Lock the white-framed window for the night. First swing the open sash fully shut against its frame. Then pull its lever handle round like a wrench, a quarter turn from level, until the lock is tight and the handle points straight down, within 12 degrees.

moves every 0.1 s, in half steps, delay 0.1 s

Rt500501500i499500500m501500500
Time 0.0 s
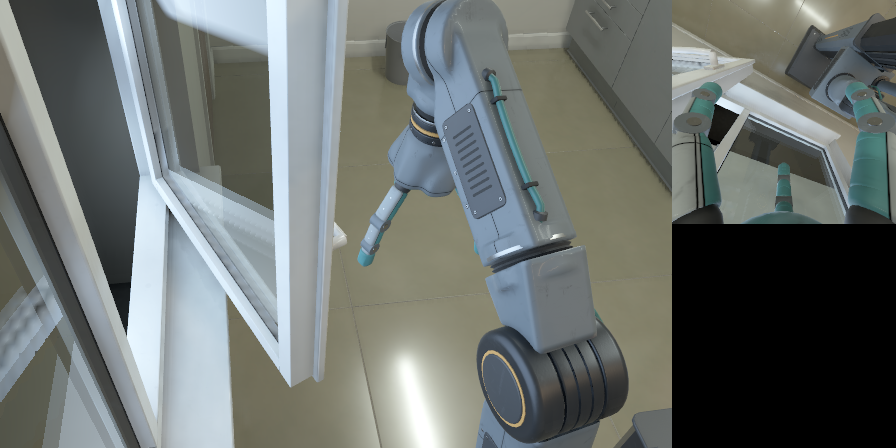C547 R532641384501600500515500401142t500418647i571541647m429541647e554623322

R502502510499496504500t500512500i490494500m510494500
R504510526497488509500
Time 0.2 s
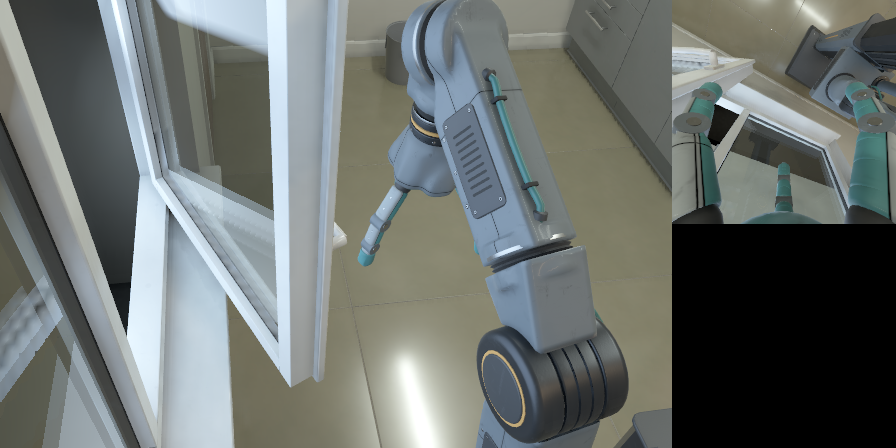C547 R532641384501600500515500401142t500418647i571541647m429541647e554623322

R507518545497478517500t500511499i491495499m509495499
R510528563498470523500t500507499i491495499m509495499
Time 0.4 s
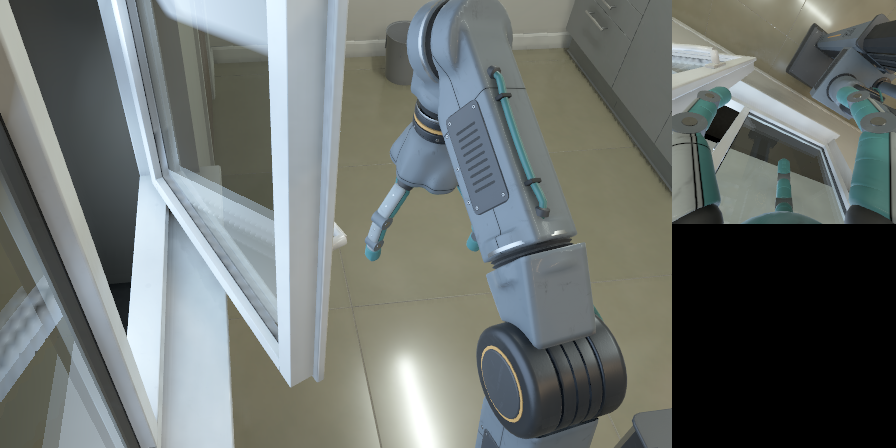C547 R533642386498600499519500402126t500429647i561535647m439535647e554623323

R510534571501464528500t500506500i490495500m510495500
R508538576501462530500t500505500i496497500m504497500
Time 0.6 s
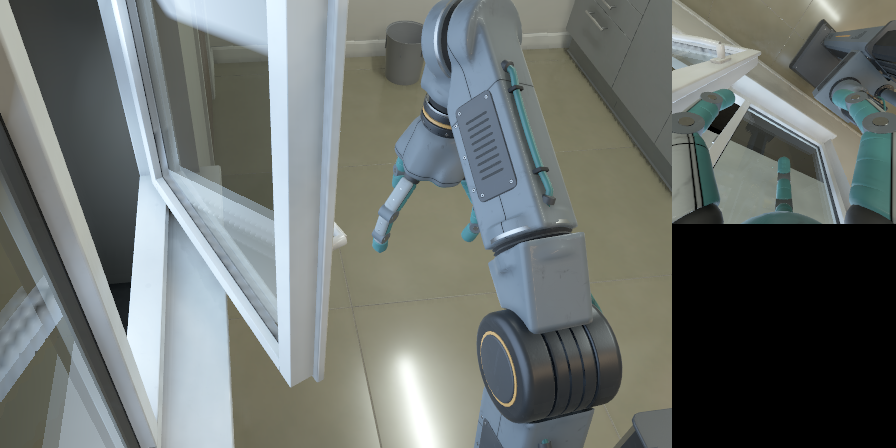C547 R533644391491600498528500404116t500433646i557533646m443533646e555624327

R504540574503462532500t500506500i495497500m505497500
R504542574505464532500t500507500
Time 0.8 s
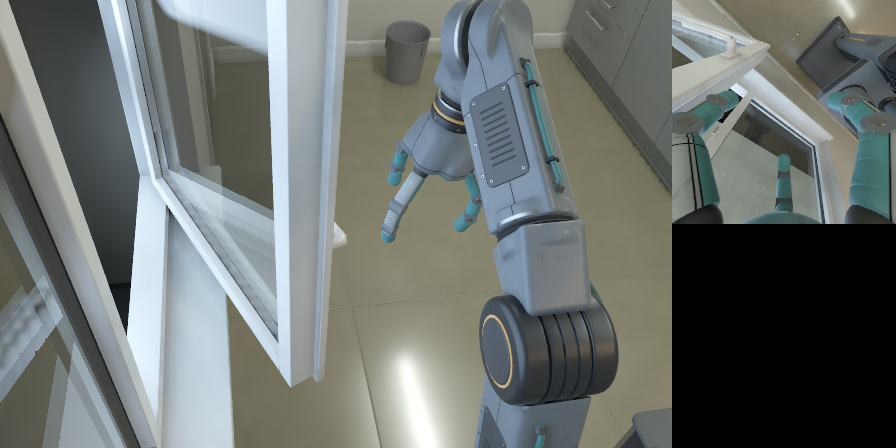C547 R534648397483598496538503408108t500436647i553531647m447531647e556625331

R502544573507464531500t500500501i493496500m507496500
R501544571509466533500t500510501i479488499m521488499
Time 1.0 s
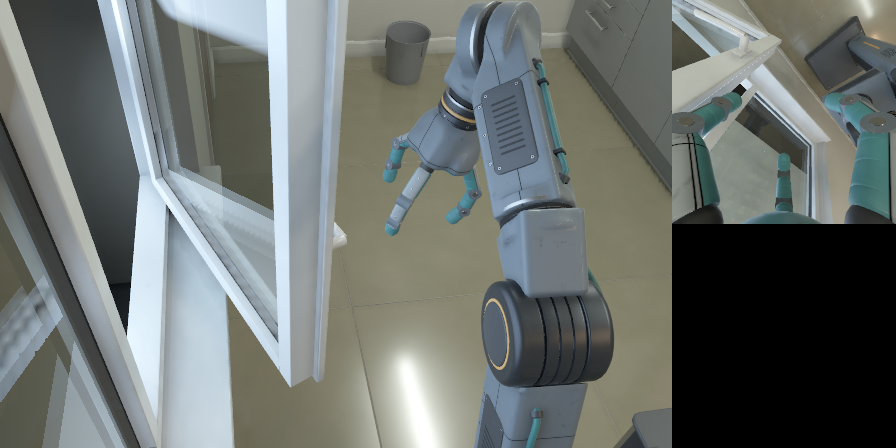C547 R534651404474596495547508412102t500441647i551529646m449529646e557626335

R499546571511466533500t500499500i497498500m503498500
R499546569512466535500t500512499i490494499m510494499
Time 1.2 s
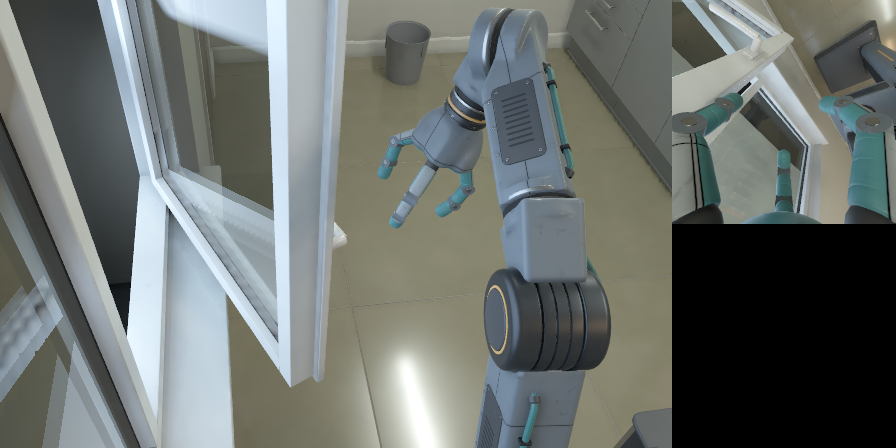C547 R534654408468594494553513417093t500441647i546526647m454526647e558627340

R499548569514466534500t500498499i511506500m489506500
R499548567514468534500
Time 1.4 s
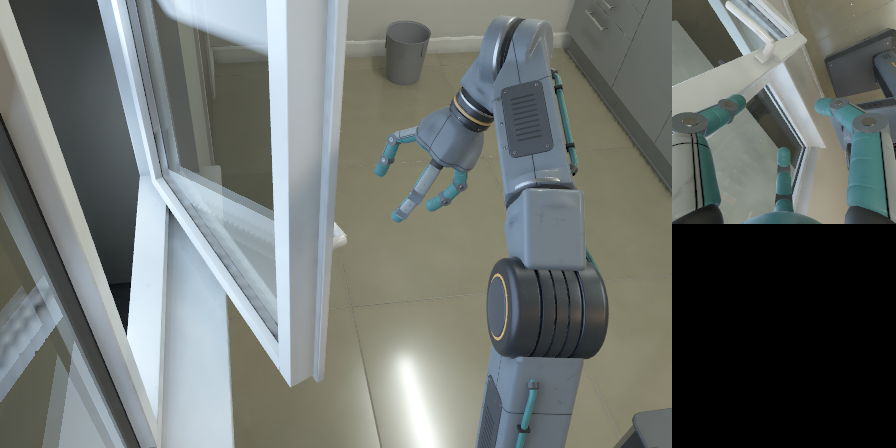C547 R533659415457590493561524425081t500447647i540523646m460523646e560629344

R499548565514468534500
R498548563514470534500
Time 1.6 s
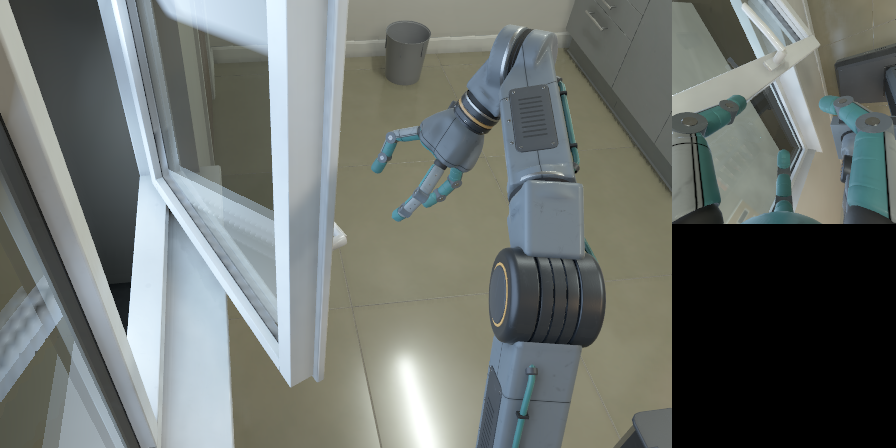C547 R533662420451587493565531430091t500445647i546526647m454526647e562631350

R498550563516470534500
R496550561518470536500
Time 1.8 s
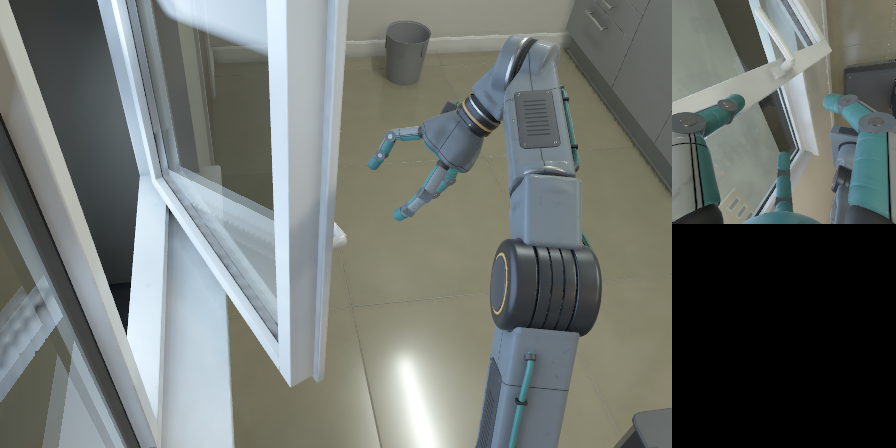C547 R533667426441581490568542440098t500443646i550528647m450528647e564634355

R494550560518470536500
R493548558518472538500
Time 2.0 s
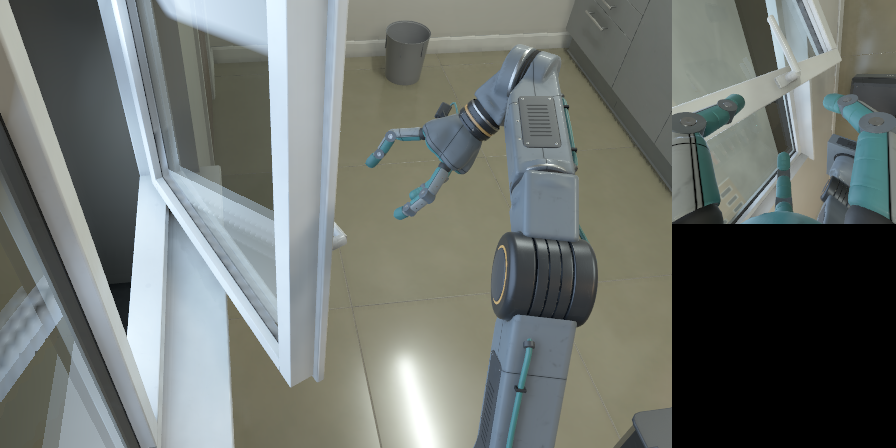C547 R532671432435575489568552448098t500443646i550528646m450528646e565638361

R493548556518474538500
R493550554518474538500
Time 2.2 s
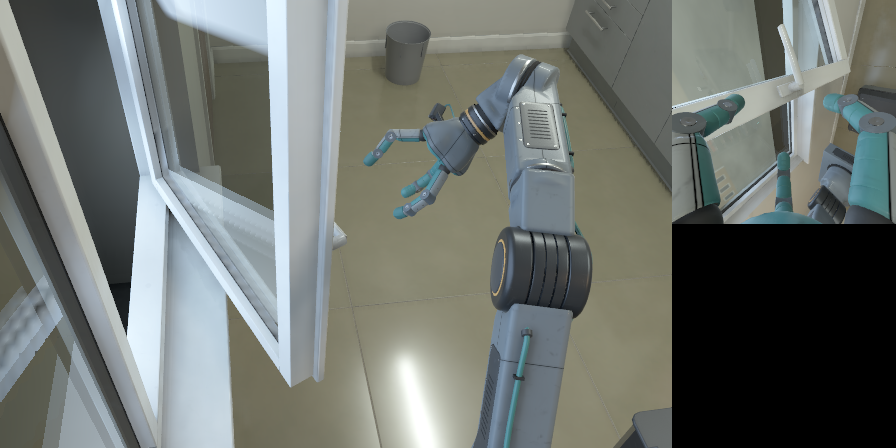C547 R532675437428568486566561457098t500443646i550528646m450528646e567642367

R488550551520476537500
R486552551520476537500
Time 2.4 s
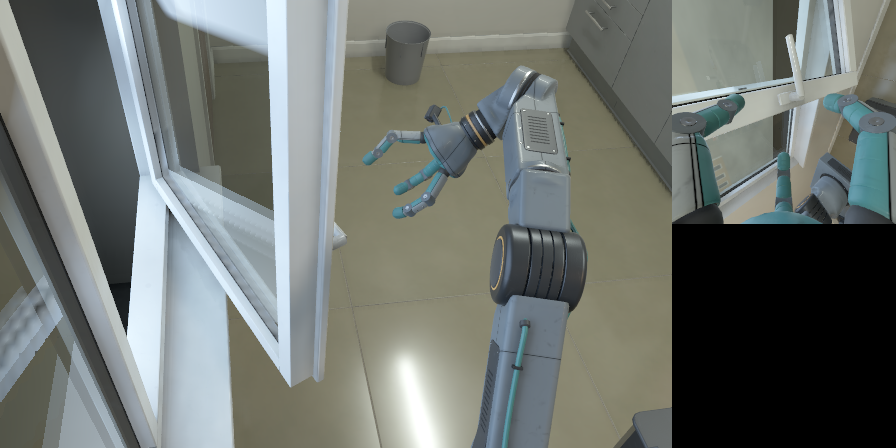C547 R531679441422561484562570465098t500443646i550528646m450528646e569647373

R485552547521478539500
R485554545521478539500
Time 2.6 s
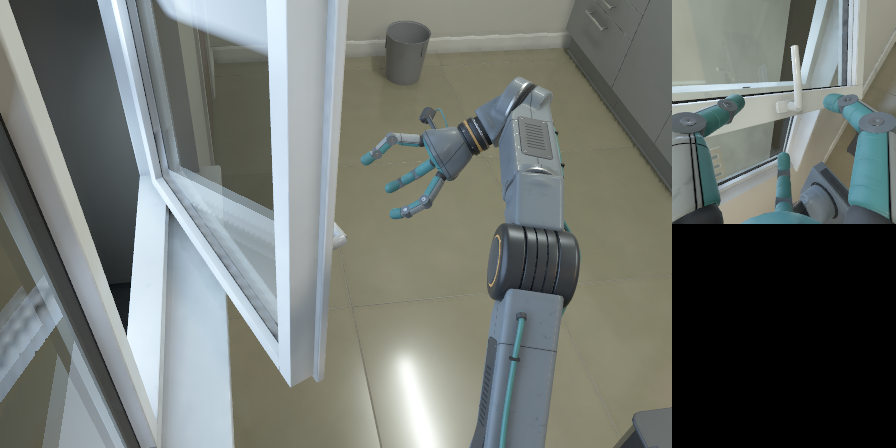C547 R530682444418555483558577472098t500443646i550528646m450528646e571653378

R480552542519480540500
R476552538519482541500
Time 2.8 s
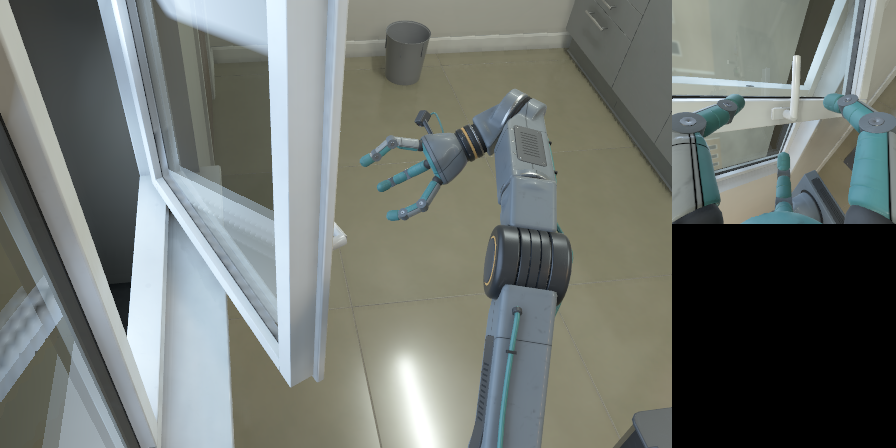C547 R529687449413544479548586482098t500443646i550528646m450528646e572660384

R469552535519482541500
R465554532519484541500
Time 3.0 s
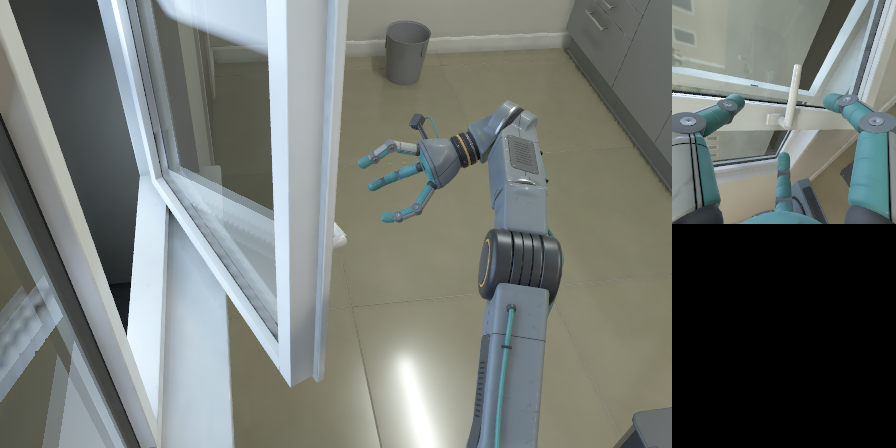C547 R527692453409535476538592490098t500443646i550528646m450528646e572667389

R464548526519484540500
R463542520516488534500
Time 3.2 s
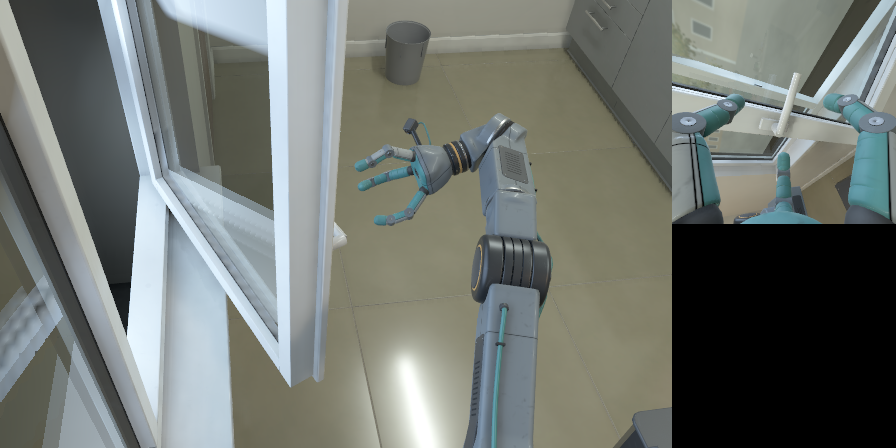C547 R524696455407526473527596497098t500443646i550528646m450528646e572675394

R471528511510492525500
hold
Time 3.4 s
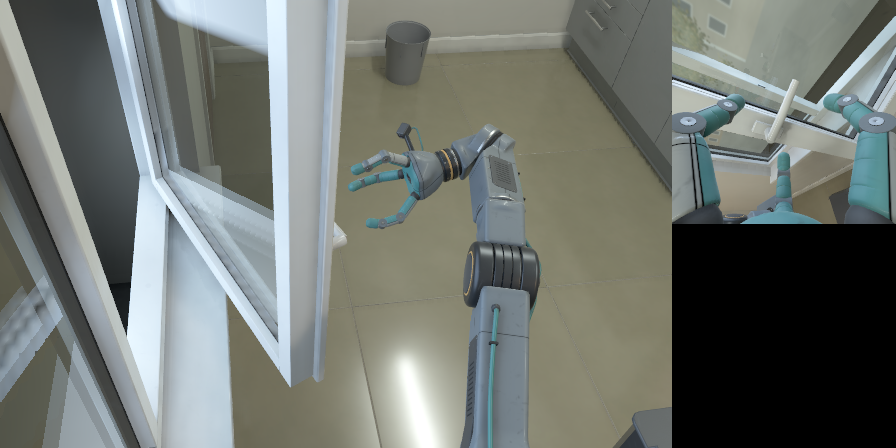C547 R521699457406518471518598502098t500443646i550528646m450528646e571683398

R492504499
hold
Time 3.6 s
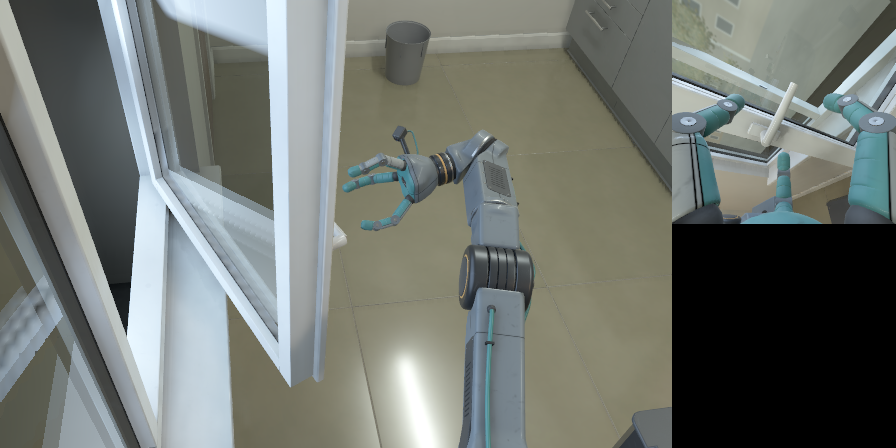C547 R520700458406515470514599503098t500443646i550528646m450528646e570687399

hold
hold
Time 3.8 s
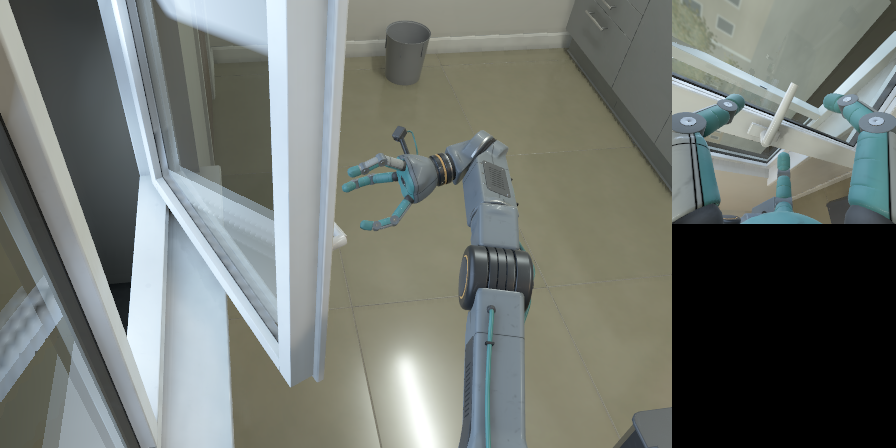C547 R520700458406514470514599503098t500443646i550528646m450528646e570687399

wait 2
R499496496
R497494494
hold
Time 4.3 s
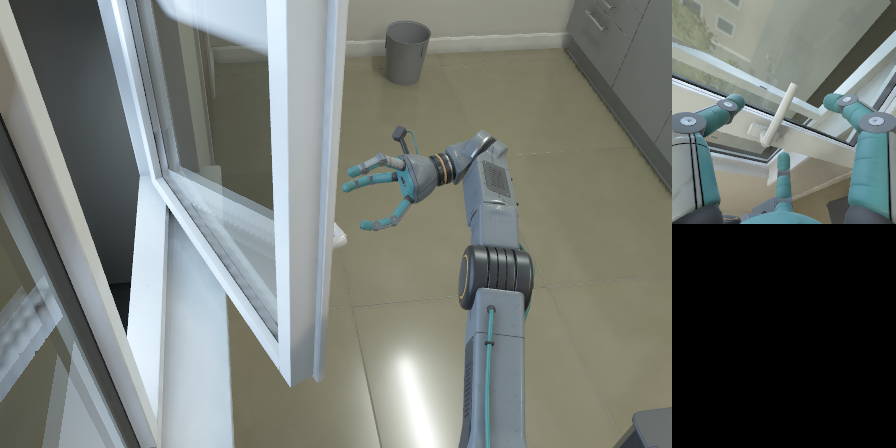C547 R520700458406514470514599503098t500443646i550528646m450528646e570687399

hold
hold
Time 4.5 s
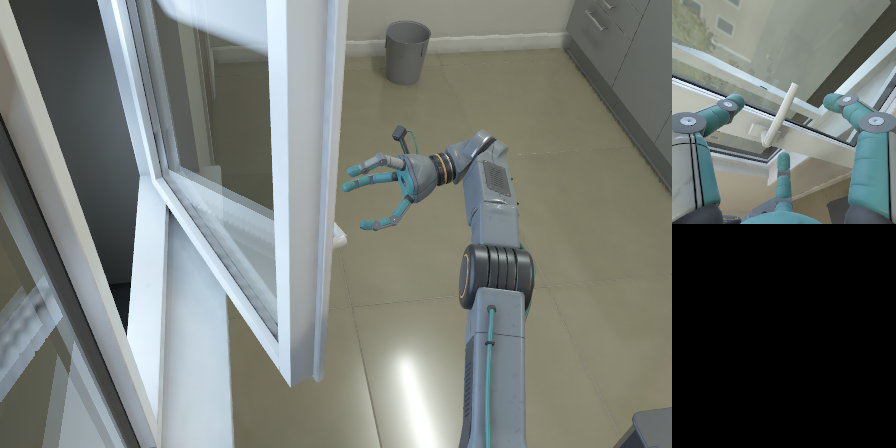C547 R520700457406514470514599503098t500443646i550528646m450528646e570686399

R495500497500498502500
R476506492499496506500
R451512486496494513500
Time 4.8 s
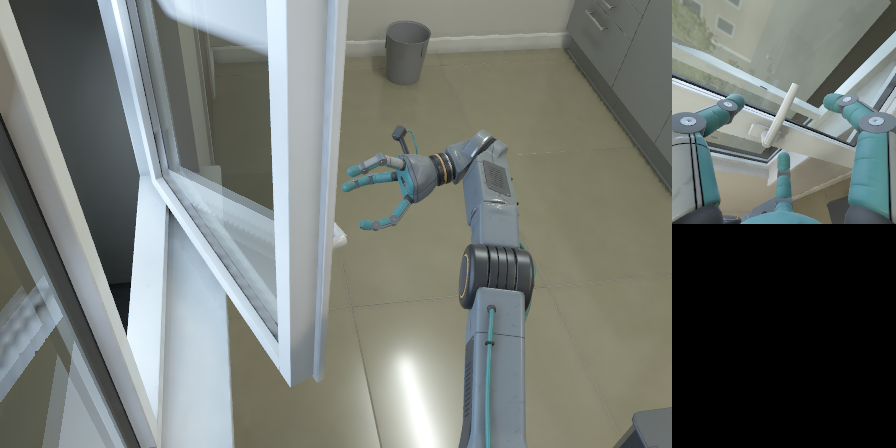C547 R519700457406514470514599503098t500443646i550528646m450528646e570686399

R425516478493490517500
R414514471493490519500
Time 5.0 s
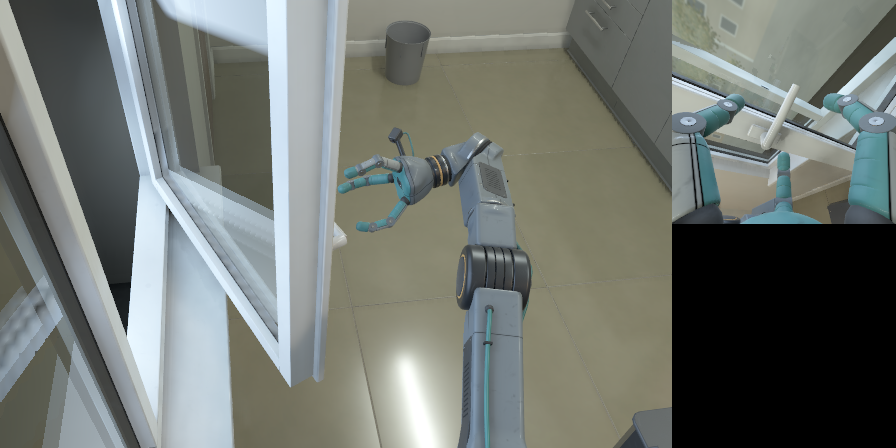C547 R518701457406513469512599503098t500443646i550528646m450528646e568687399

R422512472494492515500
R439506476498496511500
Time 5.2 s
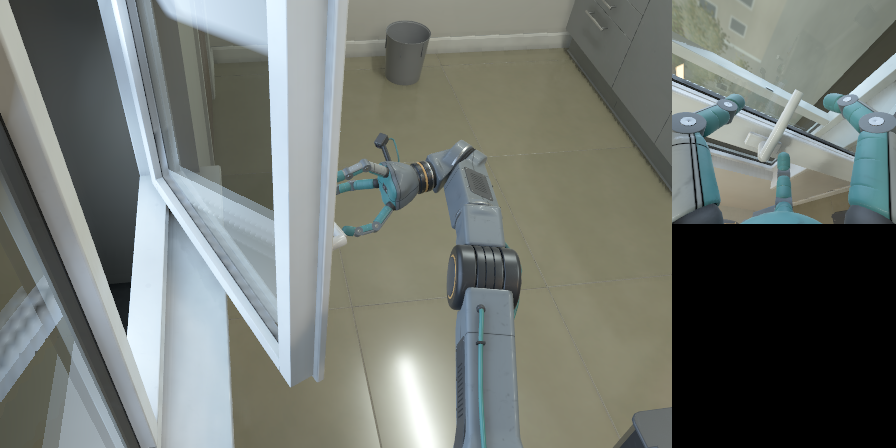C547 R512702455406507466507600501098t500443646i550528646m450528646e565687400

R463500484499498504500
R482498491
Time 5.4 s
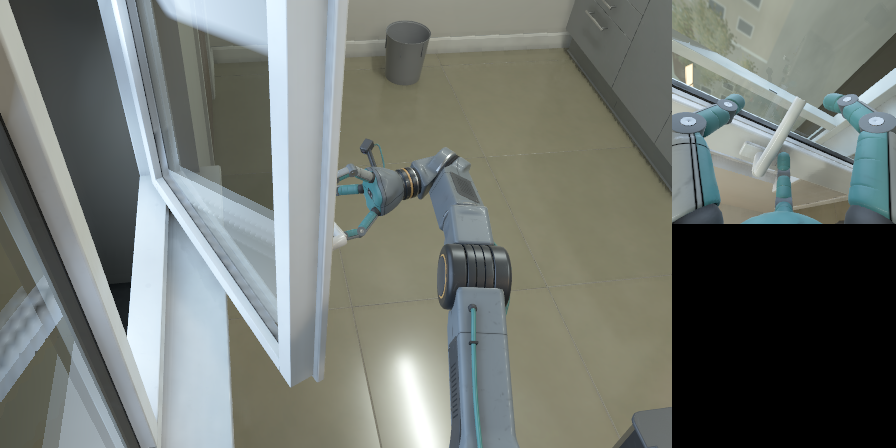C547 R504703452407501464501600500098t500443646i550528646m450528646e561686399

R493498495
hold
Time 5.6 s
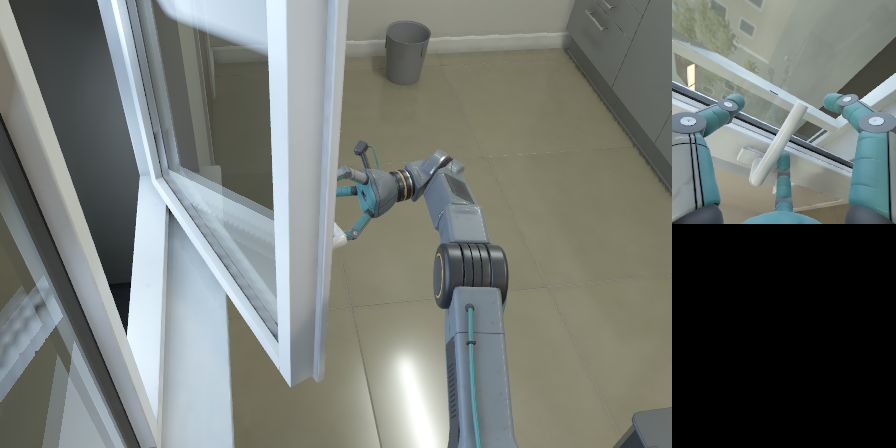C547 R502703452407500463501600499098t500443646i550528646m450528646e560685399

hold
Rt500504502i498500501m502499501
Rt500524506i490496506m510495506
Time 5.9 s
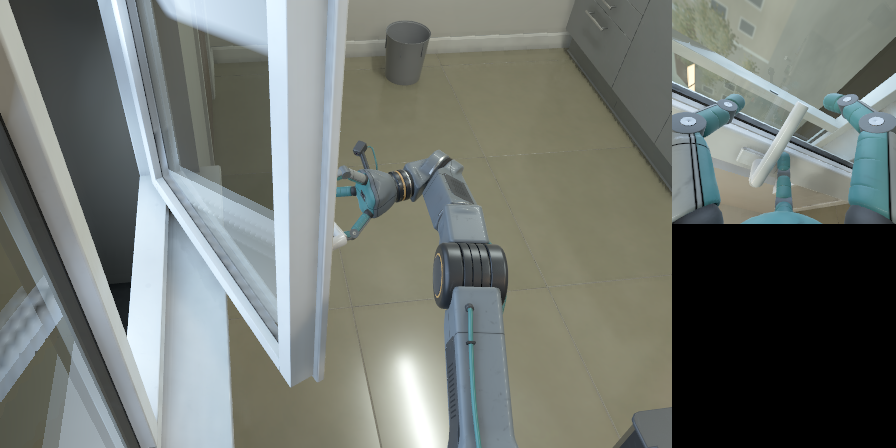C547 R502703452407501463501600499098t500443646i550528646m450528646e560685399

Rt500549504i477490509m522487509
Rt500568493i468485508m530482508
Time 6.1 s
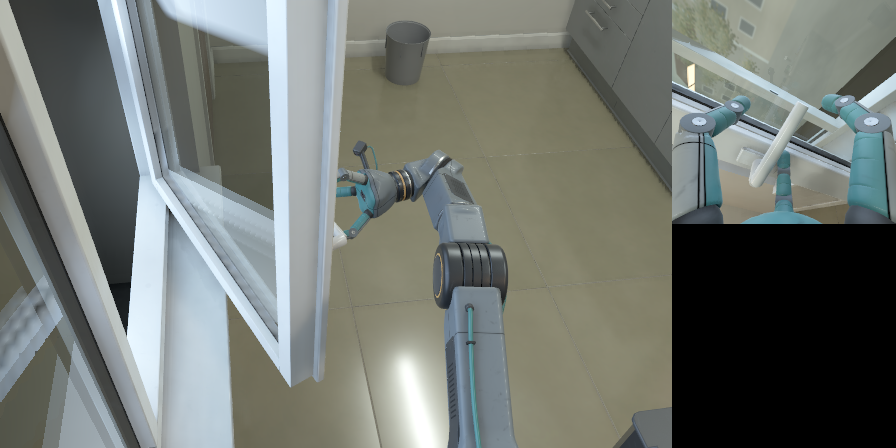C547 R502703452407501463501600499085t500455651i546527650m454527650e560685399

Rt500567480i471487504m526484504
Rt500545479
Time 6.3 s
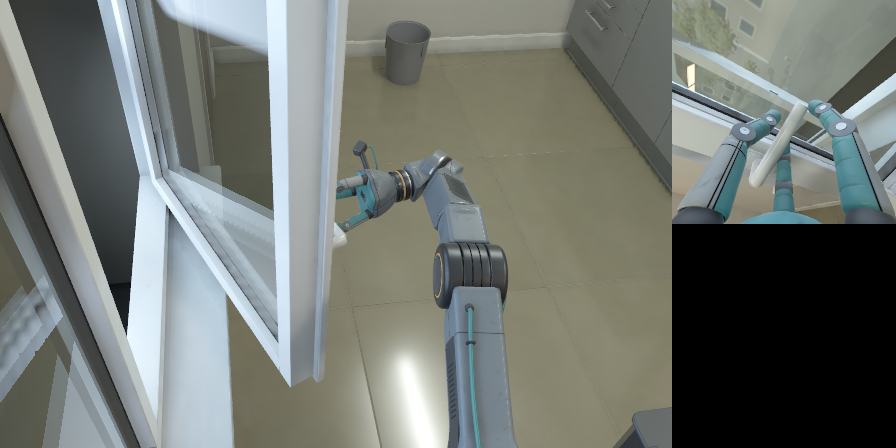C547 R502703452407500463501600499035t500495651i529521656m469519656e560685399

Rt500539476m513488498
Rt500538476i490489498m513486498
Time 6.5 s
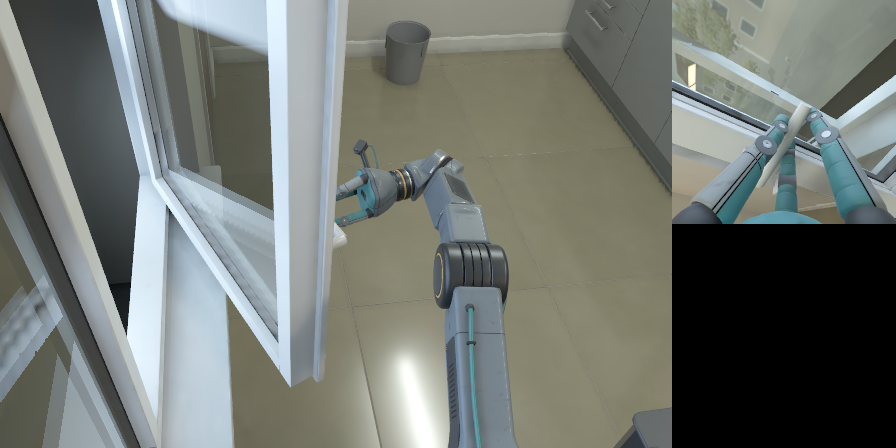C547 R502702451407500464500600500031t500499651i522525657m474524657e560685399

Rt500540473i490488498m514484498
R493508493t500544468i488486497m514482497
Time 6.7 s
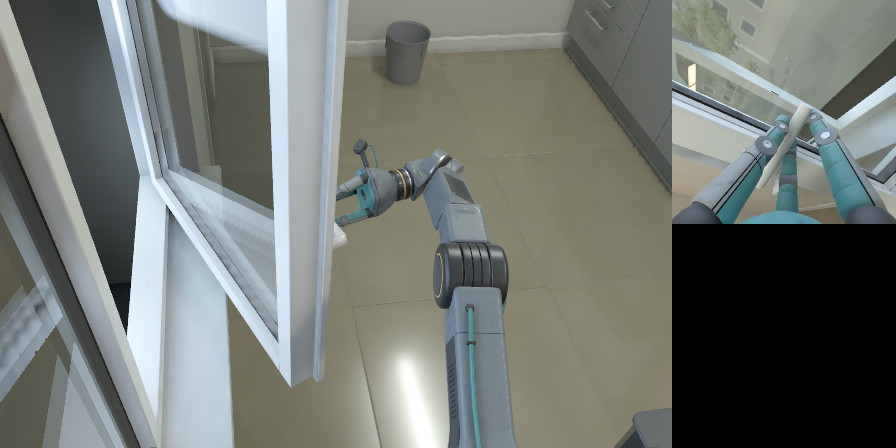C547 R502702451407500463500600500029t500500651i521526657m476525657e560685399

R481510485498502500500t500545467i489482497m514479497
R461510470496504503500t500548461i488479497m512477497
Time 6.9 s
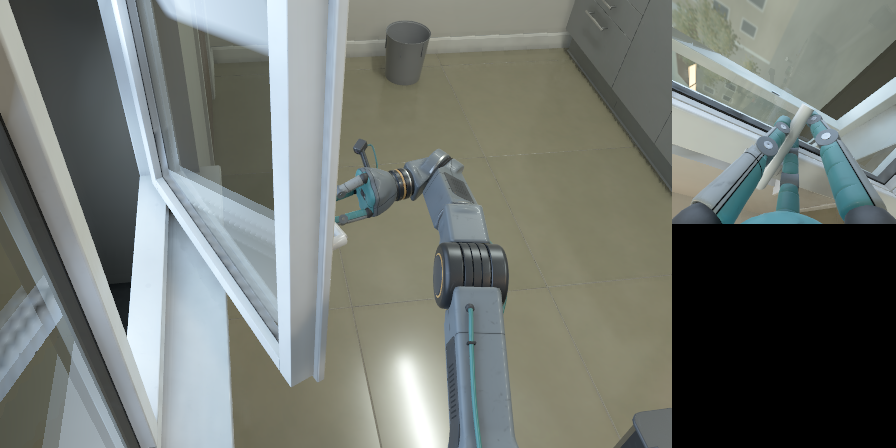C547 R502701451407500464500600500030t500501650i519526657m477527657e560684399

R438512453497506505500t500547463i488477496m512475497
R413512439495510507500t500548461i487476496m512473496
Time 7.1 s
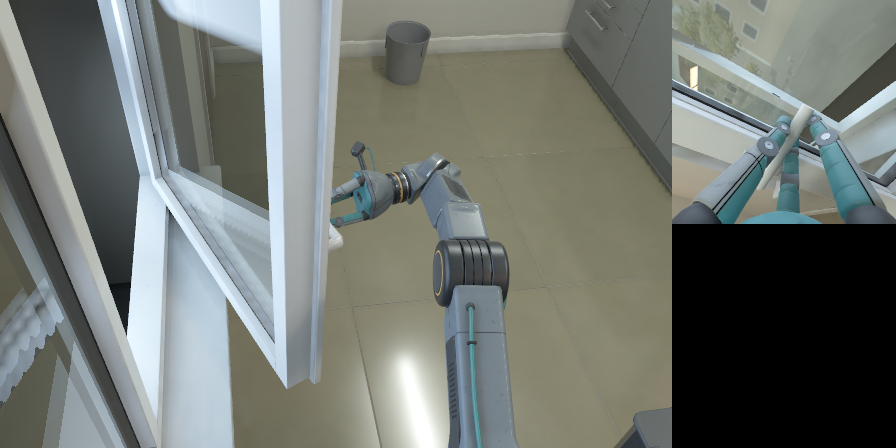C547 R500701450407498465498600499028t500501650i518526656m479526657e559682398

R393512428495512509500t500549460i487474495m513470495
R378512423496512511500t500550458i487472495m514468494
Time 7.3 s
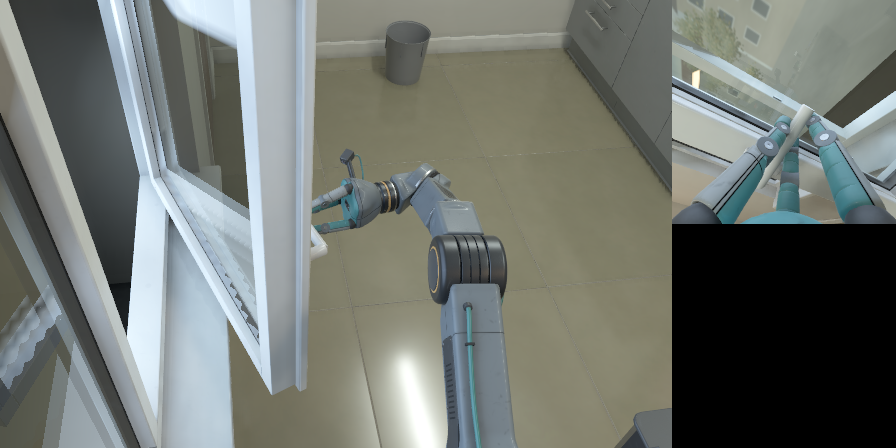C547 R492702445405494468495600498027t500501650i517526656m479526657e556676395

R370512422496512511500i489472495m514467494
R366512425494514511500t500551456i489470495m515465493
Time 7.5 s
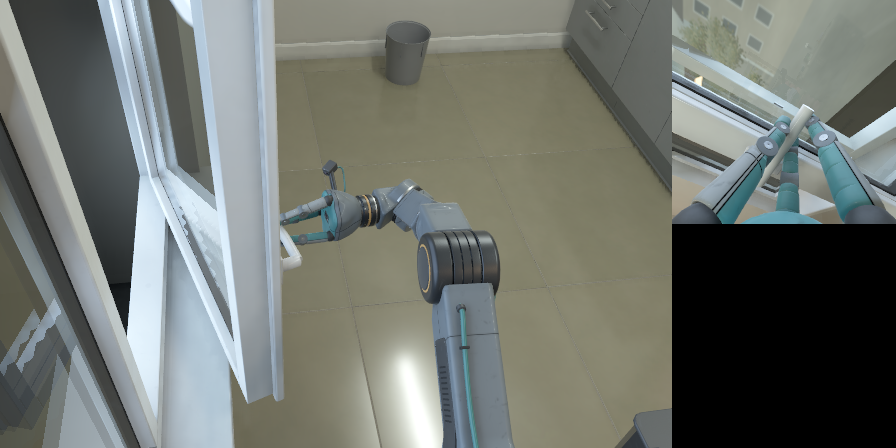C547 R484702440405491471492600497026t500501650i516525656m480525657e551670391

R367510431494514511500i488469494m515465492
R370508438496512511500t500552454i488467493m516463491
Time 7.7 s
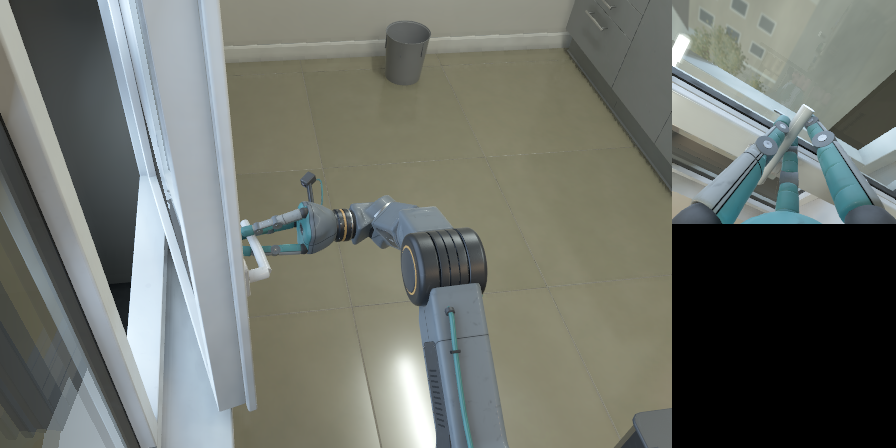C547 R473702434404487475487599497024t500500651i515525656m480524657e545666388

R380506447496512511500i488467492m519461488
R393506455498510511500t500554451i488466492m519460487
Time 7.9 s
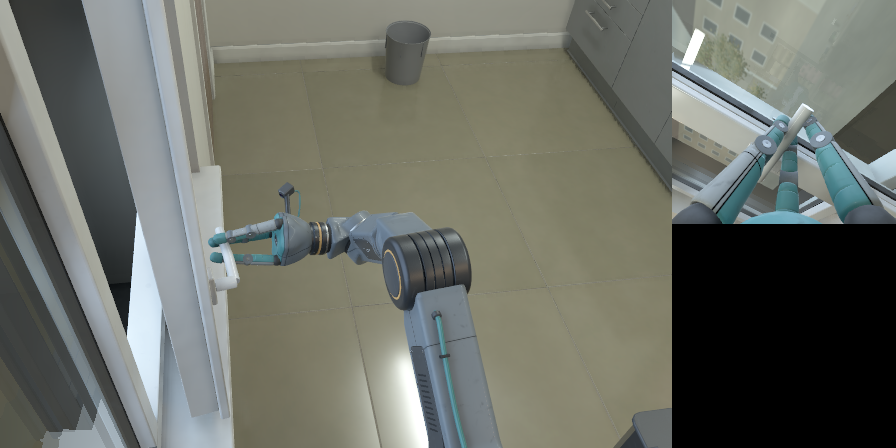C547 R460702428404482480482598496021t500499651i514523656m482521657e539663385

R411506462497508509500t500554452i488465491m517460487
R426506470497506507500t500555449i487464490m517460486
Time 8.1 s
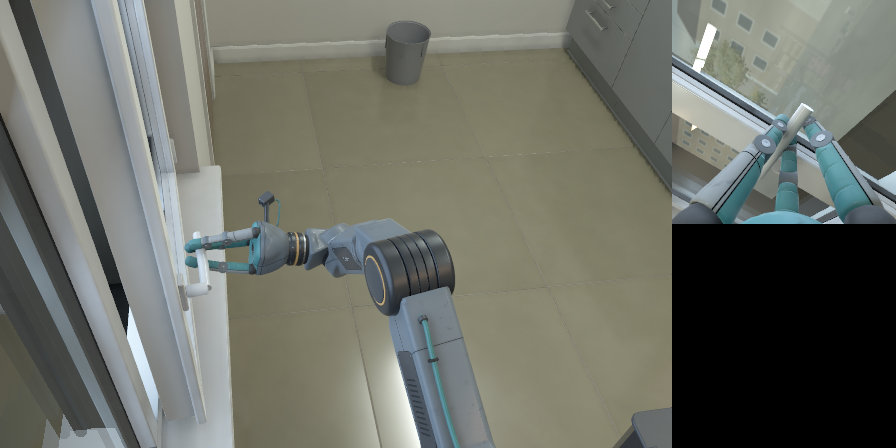C547 R451702425404478484479598496018t500499651i513521656m484519656e533663383

R442504477t500555450i487463489m517459486
R455502483t500557447i486465489m516458485
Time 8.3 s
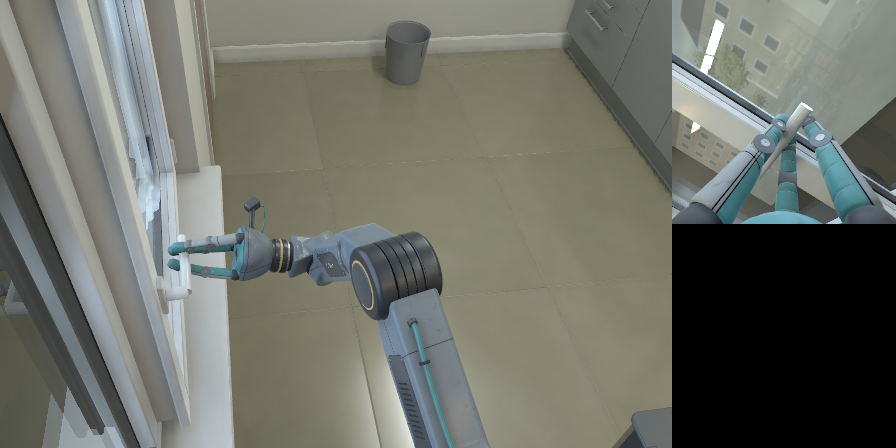C547 R446703423404477485477597496017t500497652i513520656m484518656e528663381

R465502485t500558447i486464488m516457485
R474500488i487464488m516456484
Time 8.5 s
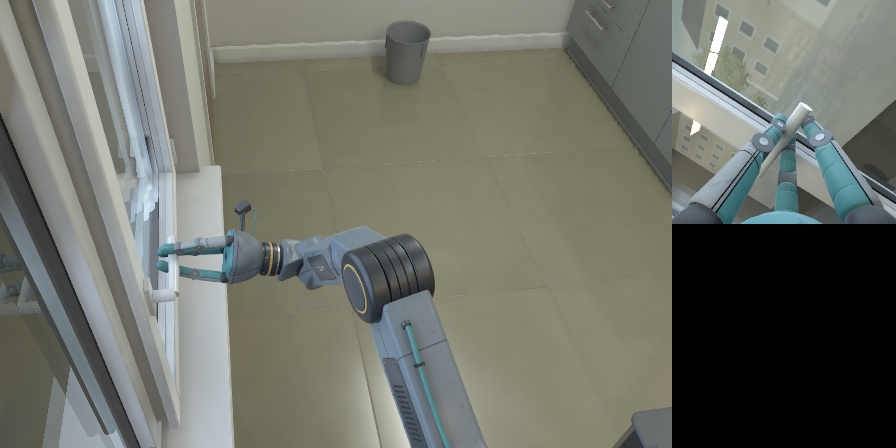C547 R442703422404476486476597496017t500496652i513518656m484517656e526664380

R478498489t500558448i487463488m517455483
R482496491t500559447i488463488m517454482
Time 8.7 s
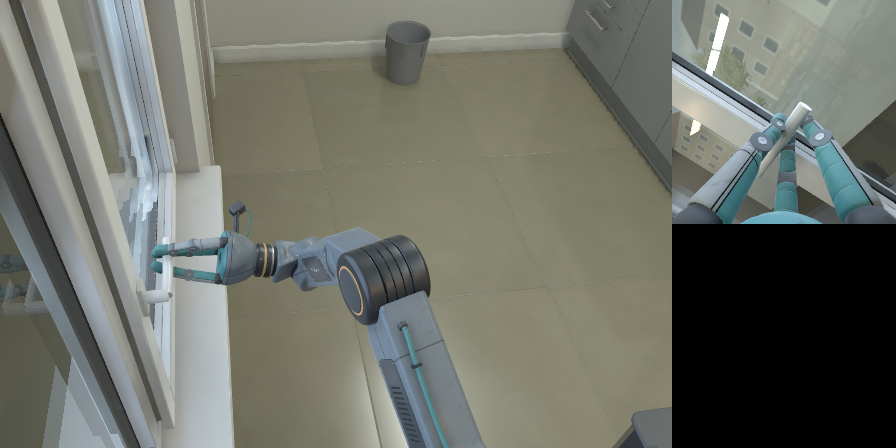C547 R439703421404476486476597496015t500495652i512517655m484516656e524664380

R485494492t500559448i488463487m517454481
R485494494t500559449i488462487m516451480
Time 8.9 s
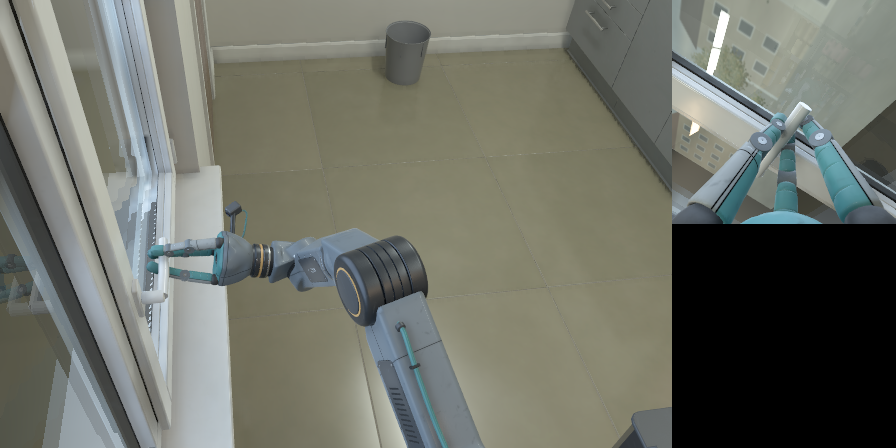C547 R438703421404476486477597496015t500495652i512516655m485516656e523664380

R485492494t500559448i488462487m517451479
R483496495i489462487m518453480
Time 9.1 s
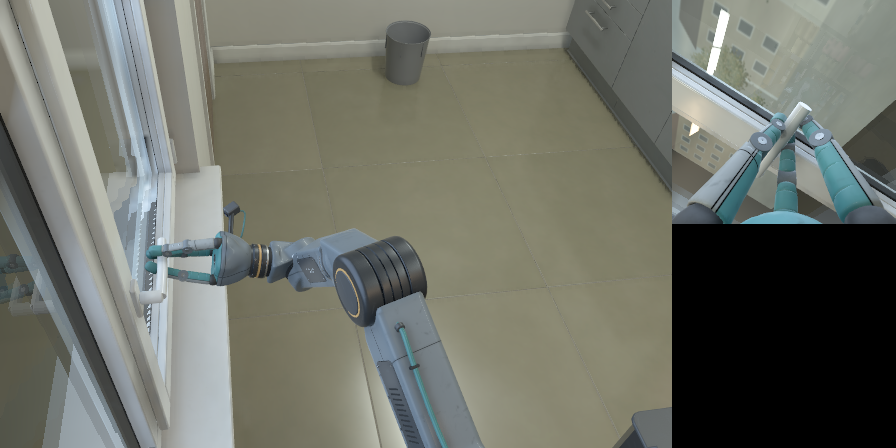C547 R437703421404476486477597495014t500495653i511516655m485515656e523665380

R483504493496498501500t500559449i489461487
R483516493490498500500t500559448
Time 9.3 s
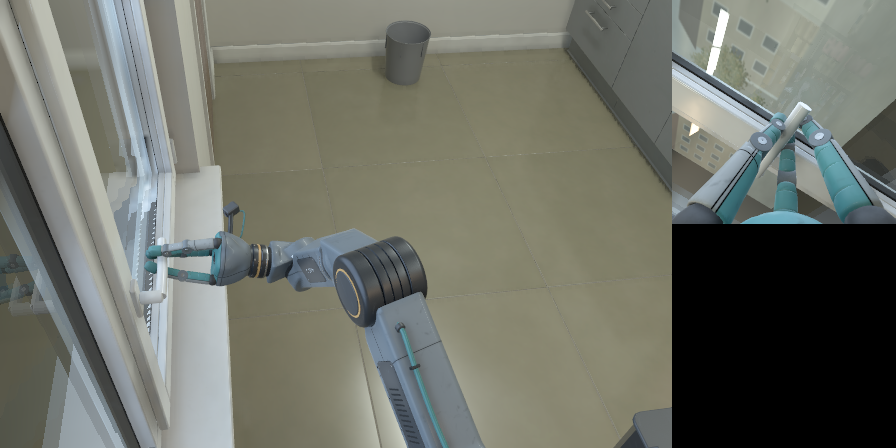C547 R437703421404476486477597495013t500495653i511515655m486514655e523665380

R483530493481500497500t500560448i490462487m517454479
R484538490475500496500t500562449m516455479
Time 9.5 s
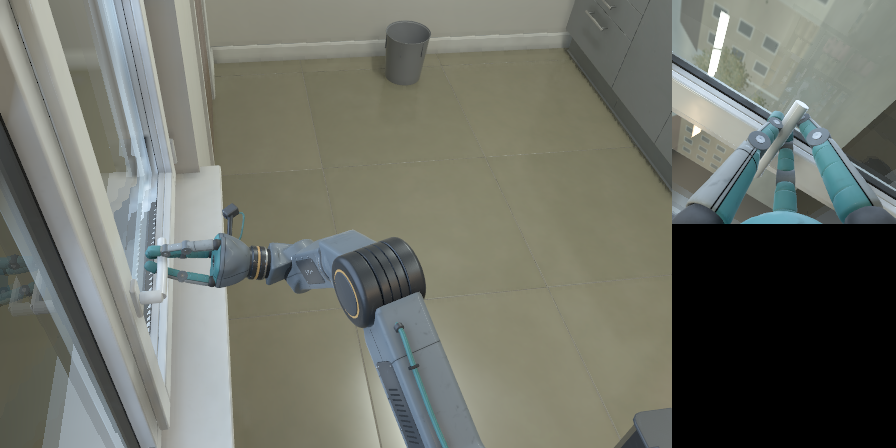C547 R436704421404476487477597492011t500490654i512509655m487510655e522665380

R486542490473500494500t500566447
R486540490477498494500t500569446i488474488
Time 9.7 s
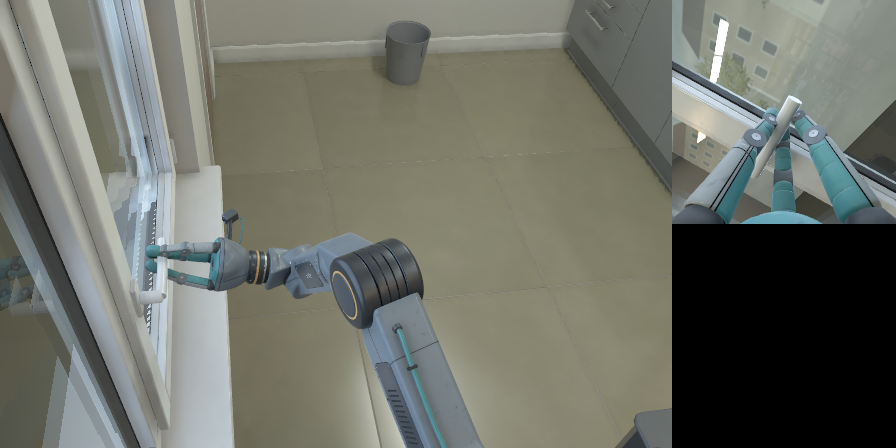C547 R436706420404475489477596486012t500483656i514501654m489503654e522666380

R487534492485498492500t500572447i487479489
Rt500576445i486483490
